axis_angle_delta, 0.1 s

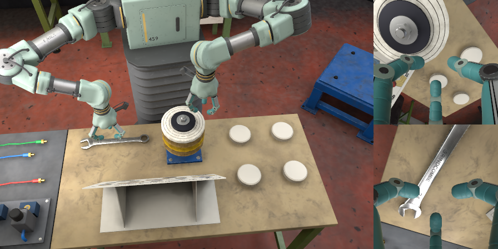R 317 -272 869, 4 -1 -100, 99 -11 4, 48, tips 0 -32 133, 27 16 132, -28 16 133. L 401 80 1053, 1 0 -100, -92 38 -1, 38, tips 0 27 147, 24 -13 147, -23 -13 147. Base. Camera 1101 -131 1936, -58 13 -80, 21 98 0

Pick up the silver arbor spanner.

right position: 0.0 0.0 0.0; gripper: 4.8; thumb: 0.0 0.0 0.0; index: 0.0 0.0 0.0; middle: -0.1 0.0 0.0
left position: 0.2 7.9 -0.5; rotation: 0.02 0.03 1.00 15.5; gripper: 3.8; thumb: 0.0 0.1 0.0; index: 0.0 0.0 0.0; middle: 0.0 0.0 0.0
base: 0.0 0.0 0.0
